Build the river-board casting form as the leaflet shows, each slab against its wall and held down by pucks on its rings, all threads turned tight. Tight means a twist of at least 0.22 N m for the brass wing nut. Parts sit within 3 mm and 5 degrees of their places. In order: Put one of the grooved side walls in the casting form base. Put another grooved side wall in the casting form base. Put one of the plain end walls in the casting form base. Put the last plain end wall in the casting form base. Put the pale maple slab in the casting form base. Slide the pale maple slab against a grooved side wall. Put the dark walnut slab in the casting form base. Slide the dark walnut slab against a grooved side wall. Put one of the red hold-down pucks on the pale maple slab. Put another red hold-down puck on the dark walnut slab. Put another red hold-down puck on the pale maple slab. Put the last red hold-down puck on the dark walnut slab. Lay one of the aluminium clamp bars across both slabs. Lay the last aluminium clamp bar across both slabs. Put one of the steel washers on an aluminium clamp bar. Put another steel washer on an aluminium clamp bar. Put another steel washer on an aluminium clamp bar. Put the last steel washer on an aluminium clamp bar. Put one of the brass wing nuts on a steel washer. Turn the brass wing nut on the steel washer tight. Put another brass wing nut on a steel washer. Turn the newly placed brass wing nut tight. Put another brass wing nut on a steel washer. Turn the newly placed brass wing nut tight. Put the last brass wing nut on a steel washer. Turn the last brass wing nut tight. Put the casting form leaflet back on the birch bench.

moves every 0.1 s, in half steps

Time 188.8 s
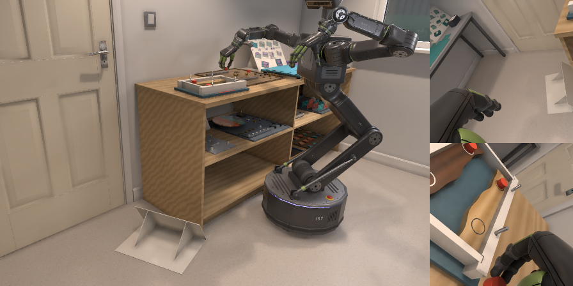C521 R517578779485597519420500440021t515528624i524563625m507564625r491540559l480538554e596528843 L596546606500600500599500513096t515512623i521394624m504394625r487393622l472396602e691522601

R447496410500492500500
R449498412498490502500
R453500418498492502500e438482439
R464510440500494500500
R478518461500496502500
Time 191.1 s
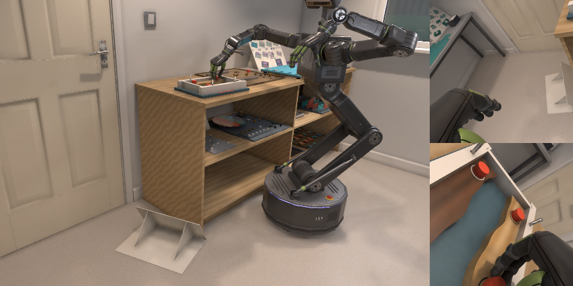C521 R505589756484597517425499434021t515528624i524563625m507564625r491540559l480538554e575528824 L596547606500600500599500512096t515512623i521394624m504394625r487393622l472396602e691522601

hold
hold
hold
Rt500508498i499497499m500496498
R502500502t499500500i500499500m500499500
Rt500498500i500502500m500502500
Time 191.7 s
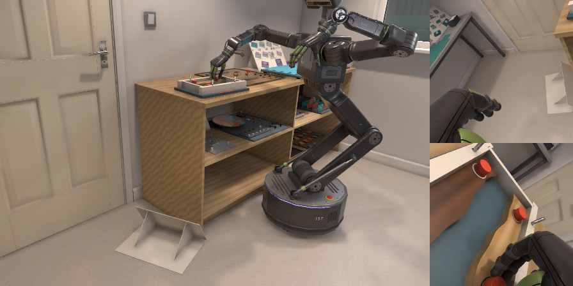C521 R505590756484597517425499434022t515527624i524564625m507565625r491540559l480538554e575528824 L596547606500600500599500512096t515512623i521394624m504394625r487393622l472396602e691522601

Rt500496500i500504500m500504500
Rt500494500i500508500m500508500r500500502l500500501
Rt500494500i500508500r500500503l500500502
Rt500497500i500505500m500504500r500500504l500501504
Rr499501503
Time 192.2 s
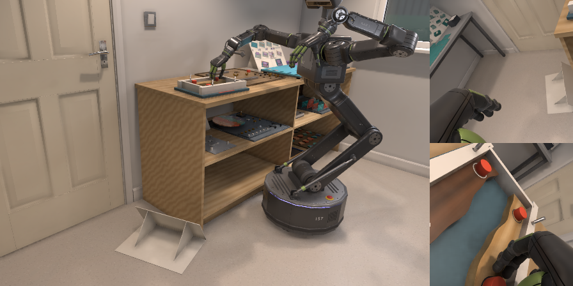C521 R505590756484597517425499434037t515520624i524572625m507573625r491540562l479538556e575528824 L596547606500600500599500512096t515512623i521394624m504394625r487393622l472396602e691522601

Rt500501500r499501503l500501503
Rr500500502
Rr500500502
hold
hold
R500474500t500499500i500501500m500501500
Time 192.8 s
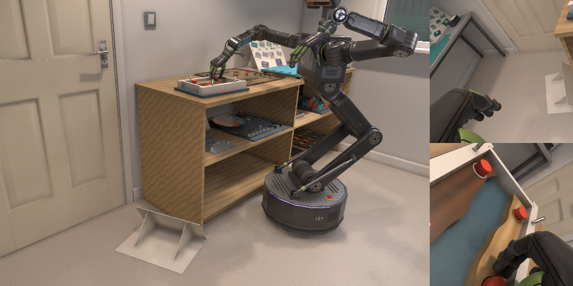C521 R505590756484597517425499434036t515521624i524573625m507572625r490540566l479539559e575528824 L596547606500600500599500512096t515512623i521394624m504394625r487393622l472396602e691522601

R500448502e508472501
R507430513498502500500
R515430530498504498500
R526454559498506498500
R537482585498508498500
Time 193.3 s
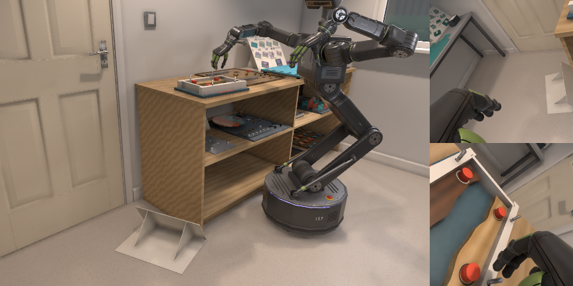C521 R509575765485598516423499436038t515521624i524574625m507573625r490540566l479539559e581523830 L596547606500600500599500512096t515512623i521394624m504394625r487393622l472396602e691522601

R544496597496508496500
R544498599496508496500
R544502599496508498500
R544504597496510498500
R544504597496510496500
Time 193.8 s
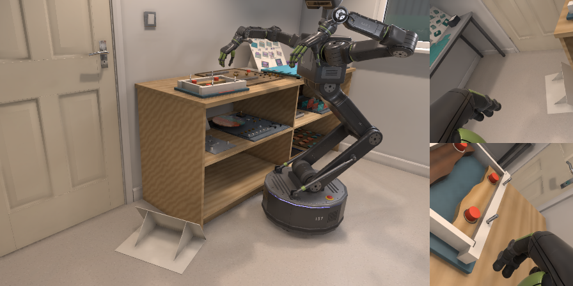C521 R521576792489598514418498443038t515521624i524574625m507573625r490540566l479539559e603531846 L596546606500600500599500512096t515512623i521394624m504394625r487393622l472396602e691522601

R544504597496508496500
R544504597496508496500
R544504597496508496500
R544506597496510496500
R544508597496510498500
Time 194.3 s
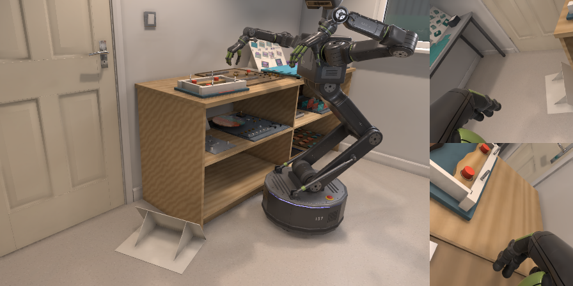C521 R533577817492599511414499450038t515521624i524574625m507573625r490540566l479539559e625541854 L596546607500600500599500512096t515512623i521394624m504394625r487393622l472396602e691522601

R542508597496508498500e564538503
R542508597496508496500e554540500
R542508595496510496500e551534497
R542510597496510496500
R542510597496508498500
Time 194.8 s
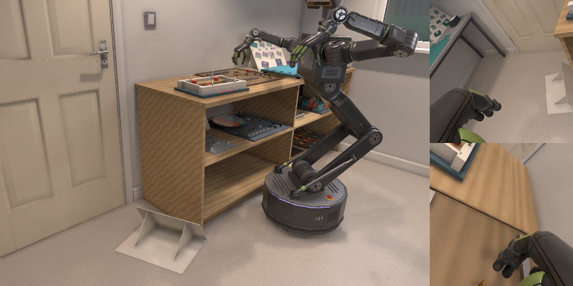C521 R547580847496600507409499458038t515521624i524574625m507573625r490540566l479539559e640551854 L596546607500600500599500512096t515512623i521394624m504394625r487393622l472396602e691522601

R542508597496508498500
R544508595496510498500
R542508595496510498500e517514496
R542508597498508496500e506512497
R542508595498508496500
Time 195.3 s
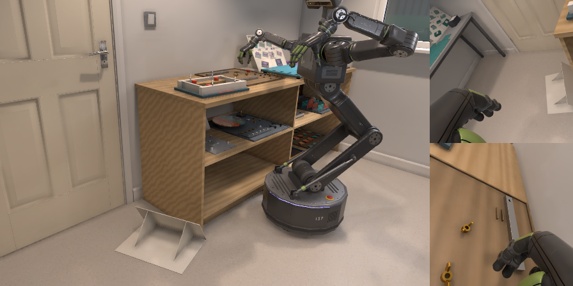C521 R560583873498600504406500466038t515521624i524574625m507573625r490540566l479539559e646555852 L596546607500600500599500513096t515512623i521394624m504394625r487393622l472396602e691522601

R540508593496510498500
R537506586496508498500
R531510568498506498500
R521514547500506498500
R509516525
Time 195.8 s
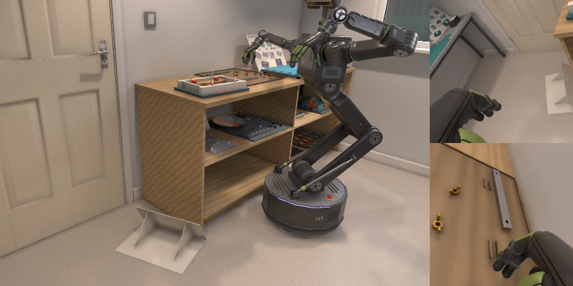C521 R568586892500600500404500472038t515521624i524574625m507573625r490540566l479539559e644553853 L596546607500600500599500512096t515512623i521394624m504394625r487393622l472396602e691522601

R503516508
R500510500500500500500
hold
hold
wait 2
R496498498
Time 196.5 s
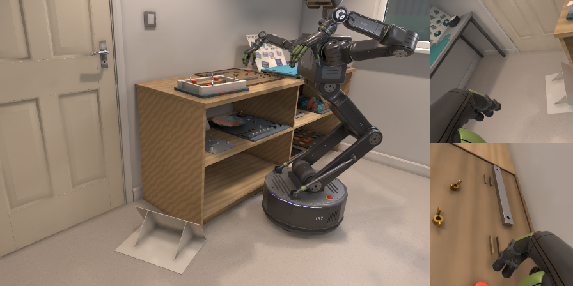C521 R569588893500600500404500472038t515521624i524574625m507573625r490540566l479539559e644553853 L596546607500600500599500512096t515512623i521394624m504394625r487393622l472396602e691522601

R494498495
hold
hold
hold
R500516498
R500532496
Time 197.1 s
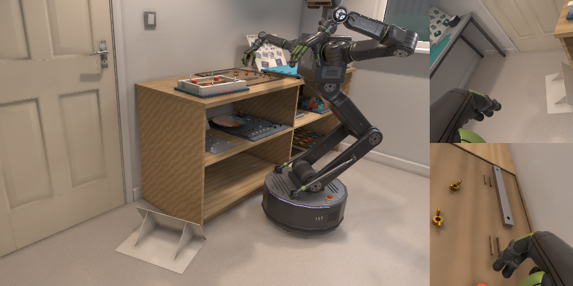C521 R568588892500600500404500472038t515521624i524574625m507573625r490540566l479539559e644553853 L596546607500600500599500512096t515512623i521394624m504394625r487393622l472396602e691522601

R500534498
R498526498
R498522498e500510500
R498518498e500512498
R498516498
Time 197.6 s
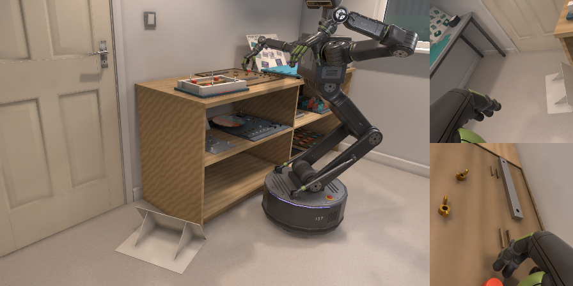C521 R568597892500600500404500472038t515521624i524574625m507573625r490540566l479539559e645556852 L596546607500600500599500513096t515512623i521394624m504394625r487393622l472396602e691522601

R498514498
R498508498
hold
hold
Rt500505500i500495500m500495500
hold
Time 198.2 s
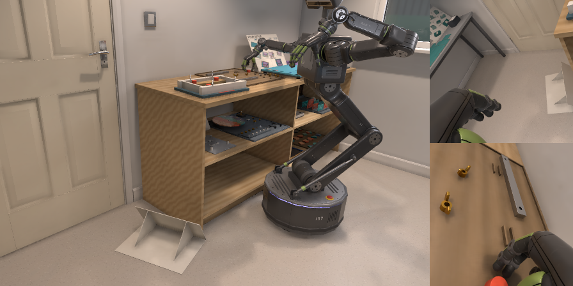C521 R568600892500600500404500472037t515521624i524573625m507573625r490540566l479539559e645556852 L596546607500600500599500512096t515512623i521394624m504394625r487393622l472396602e691522601

Ri500495500m500495500
Rt500504500i500495500m500495500
Rt500504500i500495500m500495500
Ri500495500m500495500
Rt500499500i500495500m500499500
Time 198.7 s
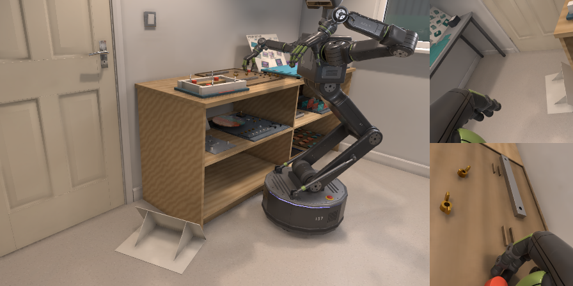C521 R568599892500600500404500472023t515527624i524564625m507566626r490540566l479539559e645556852 L596546607500600500599500512096t515512623i521394624m504394625r487393622l472396602e691522601

Ri500495500
R498500500t500502500i500499500m500498500
Rt501510498i499498499m499495498
Rt501513497i499497499m499494498r500500497l500500497
Rt501513497l501500497
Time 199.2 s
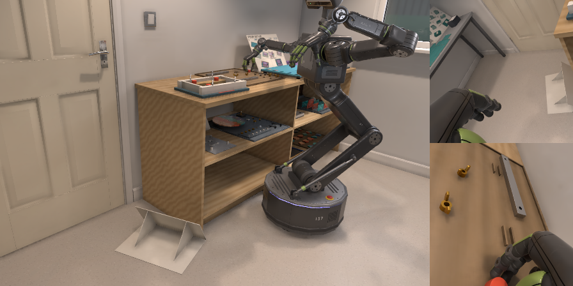C521 R568600892500600500404500472021t515527624i524562625m506564626r490540565l479539559e645556852 L596546607500600500599500512096t515512623i521394624m504394625r487393622l472396602e691522601

Rt501513497i499495499m500494498r500500497
Ri499495498r500500497l501501497
Ri499494498m500493497
Rr500500497
Rr500500497l500500498
Rt500512497l501498500
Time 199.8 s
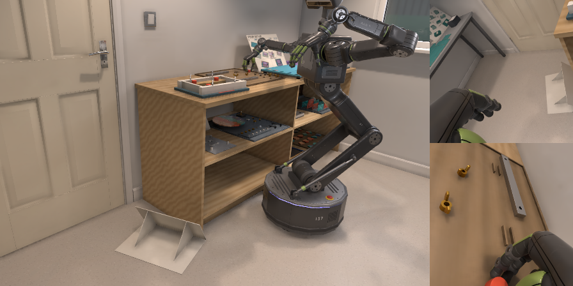C521 R568600892500600500404500472020t515528624i524562625m506564625r490540559l479540554e645556852 L596546607500600500599500512096t515512623i521394624m504394625r487393622l472396602e691522601

hold
hold
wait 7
R500488498
R498474498
R497458494
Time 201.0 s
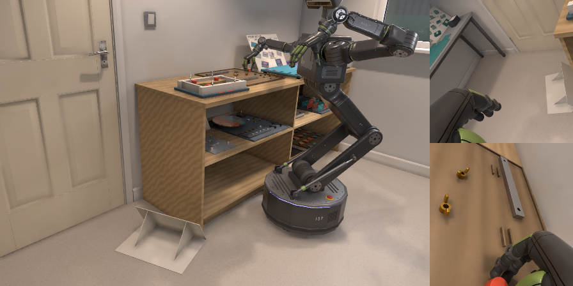C521 R569598892500600500404500472020t515528624i524562625m506564625r491540558l480538554e645556852 L596546607500600500599500512096t515512623i521394624m504394625r487393622l472396602e691522601

R494450483500498498500
R487458452500496498500
R476472421500494500500
R472484404500492500500e521514494
R471488398500492500500e515512496
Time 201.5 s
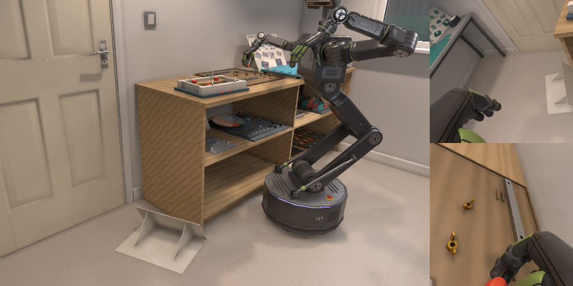C521 R564588877500600501405500468020t515528624i524562625m506564625r491540558l480538554e649556852 L596546607500600500599500513096t515512623i521394624m504394625r487393622l472396602e691522601

R471488398500492500500e508508497
R473488398500492500500
R471488398498492500500
R471488398498492500500
R471488400498492500500e483494504
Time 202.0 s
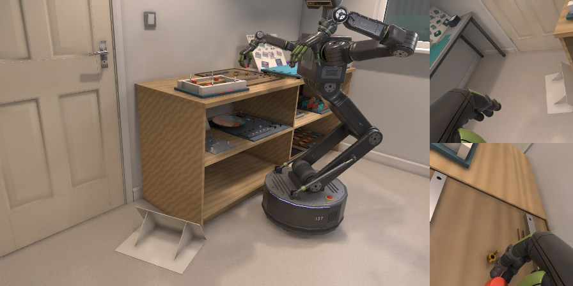C521 R556585849500600501408500461020t515528624i524562625m506564625r491540558l480538554e649555852 L596546607500600500599500512096t515512623i521394624m504394625r487393622l472396602e691522601

R473488400498492500500
R471488398500492502500
R471490398500492500500
R473490400498492500500
R473490400498492500500
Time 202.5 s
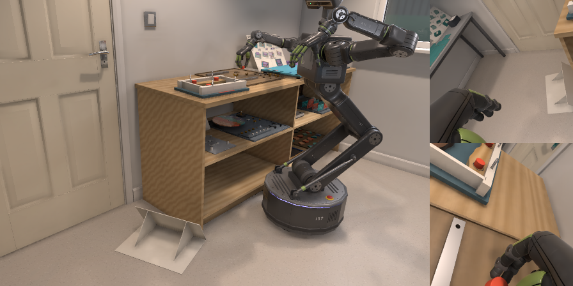C521 R549582821500600501411500454020t515528624i524562625m506564625r491540558l480538554e640549854 L596546607500600500599500512096t515512623i521394624m504394625r487393622l472396602e691522601

R471490398500492500500
R471490398500492500500
R471492400498492502500
R471492400498492502500
R473492400500492500500
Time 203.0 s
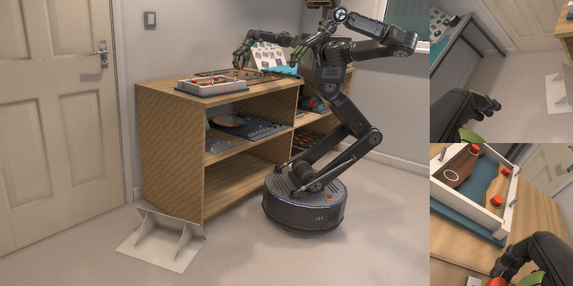C521 R541580793499600500415500447020t515528624i524562625m506564625r491540558l480538554e621540853 L596546607500600500599500512096t515512623i521394624m504394625r487393622l472396602e691522601

R473492400500492500500e416454475
R473494398498492500500e415448467
R471494400500492502500e414454458
R471496400500492500500e415462452
R471496400498492500500e417466445
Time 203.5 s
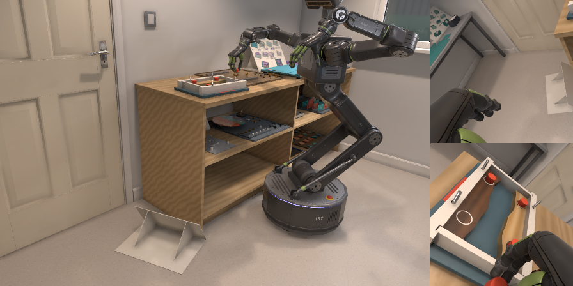C521 R534578765500600500420500441020t515528624i524562625m506564625r491540558l480538554e596527842 L596546606500600500599500513096t515512623i521394624m504394625r487393622l472396602e691522601

R473498400498492502500e420470437
R474498403500494502500e425474431
R474500407500494500500e431478428
R475502413498492500500e441486431
R483510436498494502500
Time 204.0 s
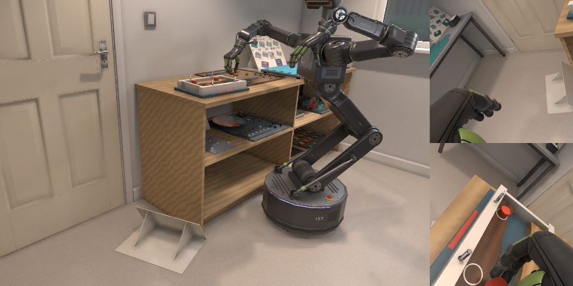C521 R527578738500600500424500435020t515528624i524562625m506564625r491540558l480538554e577520824 L596547606500600500599500513096t515512623i521394624m504394625r487393622l472396602e691522601

R490518461
R494522483
R498520496
R500512502500498500500
hold
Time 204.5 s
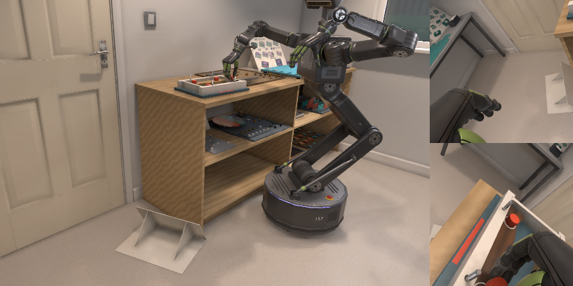C521 R525583732500600499425500434020t515528624i524562625m506564625r491540558l480538554e572522819 L596547606500600500599500512096t515512623i521394624m504394625r487393622l472396602e691522601

hold
hold
hold
R502498504
R501498506
R501498506
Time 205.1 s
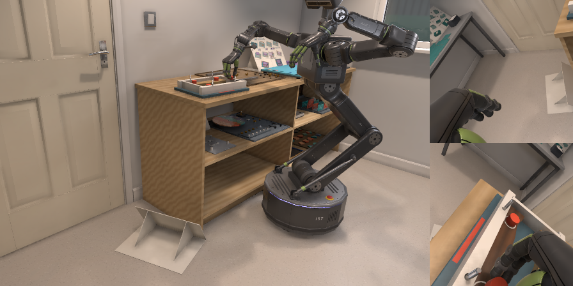C521 R525583733500600500425500434020t515528624i524562625m506564625r491540558l480538554e573522819 L596547606500600500599500512096t515512623i521394624m504394625r487393622l472396602e691522601

hold
hold
R500512498502500502500
R501522494
R500524496
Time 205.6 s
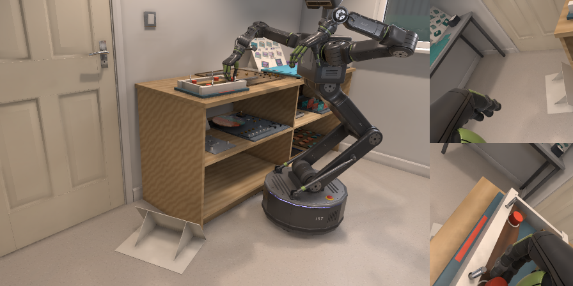C521 R525586732499600500425500434020t515528624i524562625m506564625r491540558l480538554e572523818 L596547606500600500599500512096t515512623i521394624m504394625r487393622l472396602e691522601

R500520500
R502518502
R502514502
R500508502
hold
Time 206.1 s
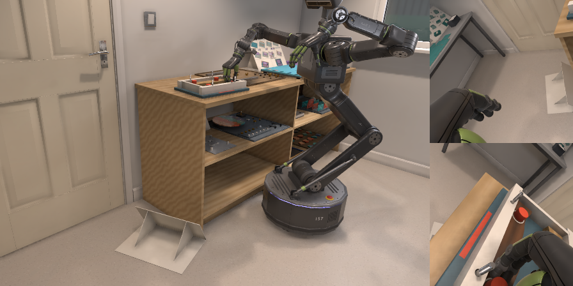C521 R525590732499600500425499434020t515528624i524562625m506564625r491540558l480538554e571525818 L596547606500600500599500512096t515512623i521394624m504394625r487393622l472396602e691522601

R500500502
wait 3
Rt500506499i500497499m500497499l499500500
Rt500499500i500499500m500499500l500500501
Rt500498500i500502500m500502500l501500500
Rt500496500i500505500m500504500l501500500
Rt500494500i500510500m500508500r500500502l500500501
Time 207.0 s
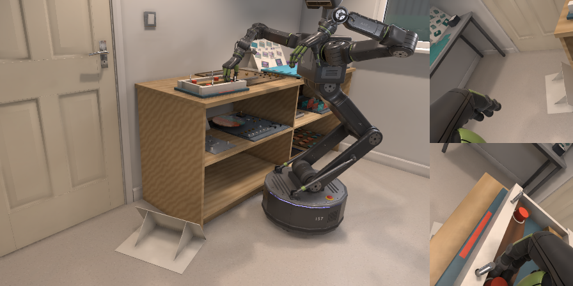C521 R525591732499600500425500434027t515524625i524565625m506567625r491540558l479538554e571526818 L596547606500600500599500512096t515512623i521394624m504394625r487393622l472396602e691522601

Rr500500504l500500503
Rt500498500r500499504
Rm500501500
Rr500500502l500500501
Rr500500502l500500501
hold
Rr499500502l500501501
hold
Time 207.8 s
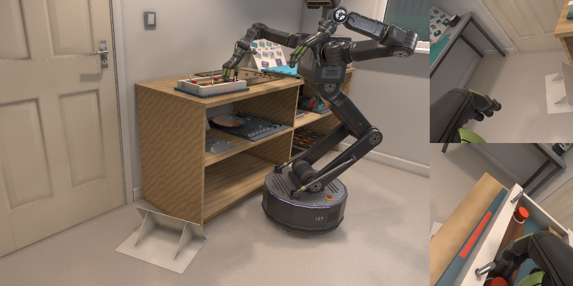C521 R525591732499600500425499434036t515521625i524572625m506573626r491539564l479538558e571526818 L596547606500600500599500512096t515512623i521394624m504394625r487393622l472396602e691522601

R500486502t500498500i500502500m500502500l500501501
R500464502r500501501e506474499
R499444506500502500500e510468501
R499428512500504500500e515468508
R496438538500512500500
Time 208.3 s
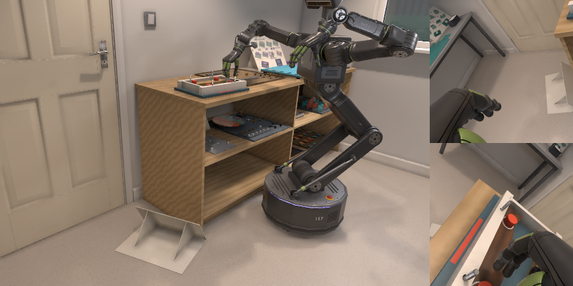C521 R525580733499600501424499435040t515519625i524574625m506574626r490540566l478539559e573520819 L596547606500600500599500512096t515512623i521394624m504394625r487393622l472396602e691522601

R490464571500524500500
R488486593500530500500
R485496601500532500500
R485500601500534500500e545510547
R485502601500536498500e546510543
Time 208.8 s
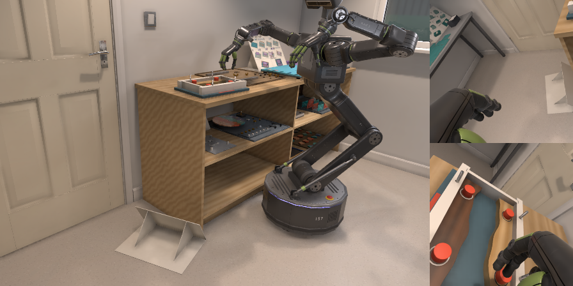C521 R522575757499600500409499458040t515519625i524574625m506575626r490540566l479539559e585521832 L596547606500600500599500512096t515512623i521394624m504394625r487393622l472396602e691522601

R485504601500534498500e544512539
R487506601500534500500
R485506601500536500500
R485508601500534500500
R485508599502534500500
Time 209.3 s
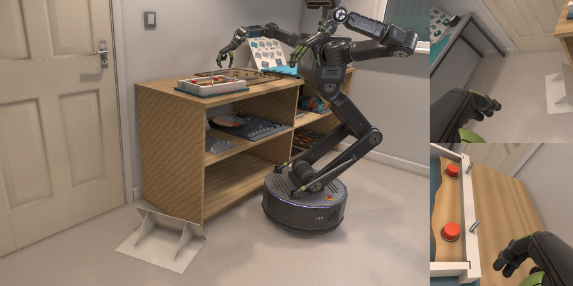C521 R518577785499600500401499490040t515519625i524574625m506575626r490540566l479539559e597526842 L596546606500600500599500512096t515512623i521394624m504394625r487393622l472396602e691522601

R485508599502534500500
R485510599500534500500
R487510599500534500500e529508515
R487510599500534500500
R485510599500532500500
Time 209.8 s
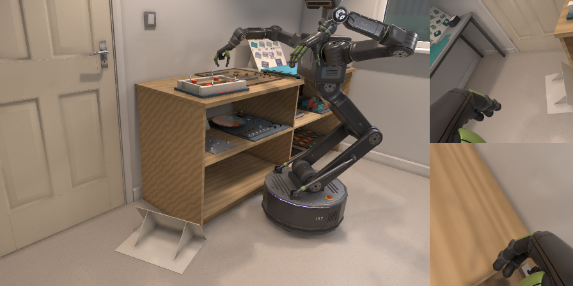C521 R515579810499600500402500519040t515519625i524574625m506575626r490540566l479539559e604530847 L596546606500600500599500512096t515512623i521394624m504394625r487393622l472396602e691522601

R487512599500532500500
R487512599502532500500
R487510599502532500500
R487510599500532500500
R487510597500530500500
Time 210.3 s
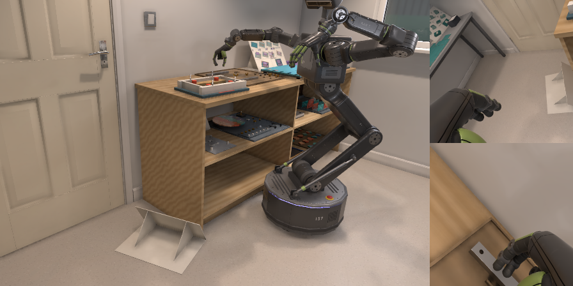C521 R511583840500600499414500551040t515519625i524574625m506575626r490540566l479539559e607533848 L596546607500600500599500512096t515512623i521394624m504394625r487393622l472396602e691522601

R488508591502528500500e492492495
R490510575502522500500
R492510555502516502500
R496516534502510500500
R498518514500506500500
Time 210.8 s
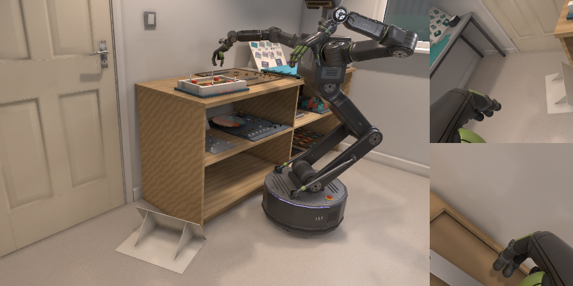C521 R509586859500600500425500566040t515519625i524574625m506575626r490540566l479539559e604533847 L596546607500600500599500513096t515512623i521394624m504394625r487393622l472396602e691522601

R498514504
hold
R500500498
hold
hold
